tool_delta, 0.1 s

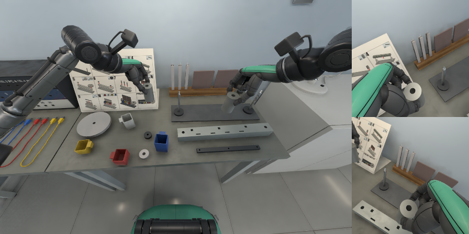R 192 258 306, -33 94 -6, -20 0 98, 20, tips 15 22 124, 16 69 125, 6 45 63, -10 43 56, -22 42 51. L -114 271 381, 34 94 -3, -9 0 -100, 20, tips 15 -22 124, 16 -69 125, 6 -45 63, -10 -43 56, -22 -42 51. Base. Head 0 38. Camera 481, 0 76 64, 100 0 0

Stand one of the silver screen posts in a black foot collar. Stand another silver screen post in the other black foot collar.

R470514485498500507485t501511497i501488497m500500500r500500500l500500500 L515493498501500496485t501488498i501513497r500500500l500500500
